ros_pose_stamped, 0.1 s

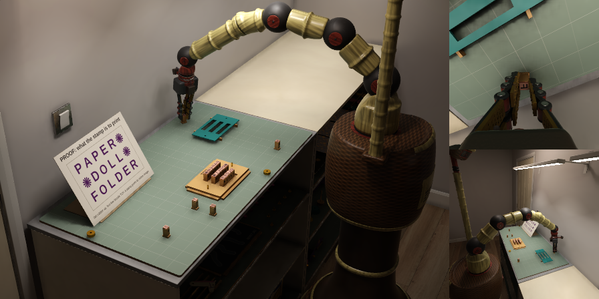R 825 83 960, 15 -7 -99, 42 91 0, 15. Base. Camera -509 2116 2228, 42 -75 -51, -87 -49 0
pose: {position: {x: 0.8248, y: 0.0826, z: 0.9598}, orientation: {x: 0.214, y: 0.973, z: -0.020, w: 0.082}}
gripper: {position: 0.0153}
base: {forward: 0.0000, left: 0.0000, turn_left: 0.000}

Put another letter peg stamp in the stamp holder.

pose: {position: {x: 0.8251, y: 0.0818, z: 0.9667}, orientation: {x: 0.214, y: 0.973, z: -0.020, w: 0.082}}
gripper: {position: 0.0095}
base: {forward: 0.0000, left: -0.0002, turn_left: 0.000}
